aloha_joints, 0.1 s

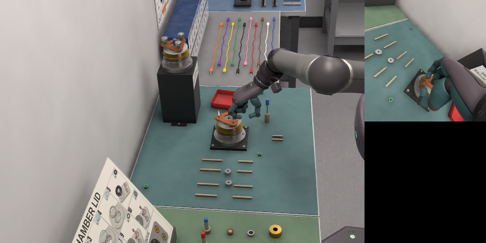R joints -50 64 -78 121 113 67 -96, 508 -1 136, 0 2 -100, 97 26 1, 13, tips 17 27 106, 18 65 107, 6 44 73, -10 40 65, -22 39 59. Torso joints 757. Base. Camera 308 1378 1180, 23 -77 -60, -97 -23 -8
[-0.872, 1.109, -1.364, 2.111, 1.967, 1.167, -1.670, 0.13, 0.017, 0.027, 0.106, 0.018, 0.065, 0.107, 0.006, 0.044, 0.073, -0.010, 0.040, 0.065, -0.022, 0.039, 0.059, 0.757, 0.000, 0.000, 0.000]

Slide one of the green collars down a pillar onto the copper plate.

[-0.911, 1.142, -1.310, 2.219, 2.059, 1.215, -1.855, 0.10, 0.017, 0.030, 0.105, 0.018, 0.062, 0.106, 0.006, 0.044, 0.072, -0.010, 0.040, 0.064, -0.022, 0.039, 0.058, 0.757, 0.000, 0.000, 0.000]
